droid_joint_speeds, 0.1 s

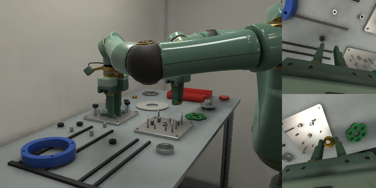R joints 95 18 -90 105 -130 110 -122, 433 -24 912, -1 -1 -100, -11 -99 1, 32. L joints 91 40 -81 88 120 -114 86, 555 225 917, 0 0 -100, 0 -100 0, 28. Torso joints 272. Base. Camera 64 981 1195, 45 -86 -24, -89 -46 0

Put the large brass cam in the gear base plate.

[0.06, -0.54, -0.08, -0.62, 0.12, -0.15, -0.45, 1.00, 0.00, -0.01, 0.00, -0.01, 0.00, 0.00, 0.00, 0.75, 0.000, 0.000, 0.000, 0.00]
